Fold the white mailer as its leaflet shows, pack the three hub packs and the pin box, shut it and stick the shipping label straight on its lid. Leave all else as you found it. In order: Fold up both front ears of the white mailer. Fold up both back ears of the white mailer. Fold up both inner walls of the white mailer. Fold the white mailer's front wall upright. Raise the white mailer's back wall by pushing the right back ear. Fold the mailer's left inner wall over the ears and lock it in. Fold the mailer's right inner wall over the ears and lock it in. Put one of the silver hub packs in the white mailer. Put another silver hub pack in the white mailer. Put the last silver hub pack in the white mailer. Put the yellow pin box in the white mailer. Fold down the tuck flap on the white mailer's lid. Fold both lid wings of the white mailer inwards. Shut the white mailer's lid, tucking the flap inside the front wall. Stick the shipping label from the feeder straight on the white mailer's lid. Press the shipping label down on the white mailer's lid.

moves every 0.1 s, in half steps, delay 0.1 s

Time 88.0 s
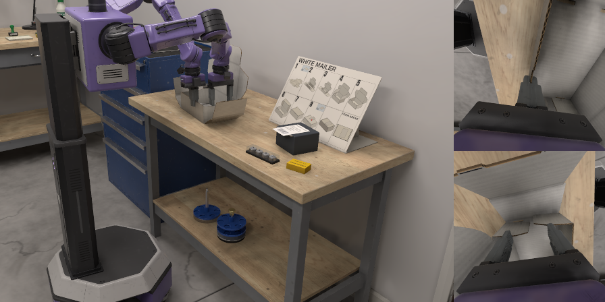C524 R501651713502600501412502453072e493559638 L473656721506599491588499548003e425542763

hold
hold
L502502502
hold
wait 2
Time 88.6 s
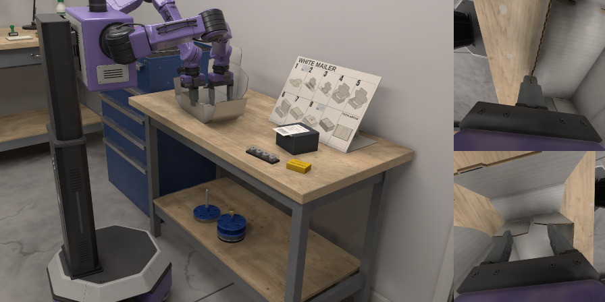C524 R501650713502600501412502453072e493559637 L473656721506599492588498548003e425541763

L502502502500500500540
L502502502500500500540
L504502502500500500540
L504502500498500502531
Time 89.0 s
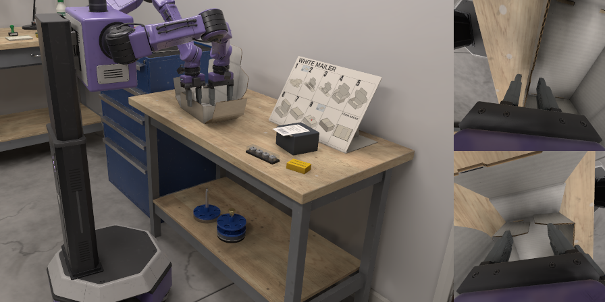C524 R501650713501600501412502453072e493559638 L473656721507599492588498548043e425541763

hold
L502502502
hold
L500502502500500502500e506484473
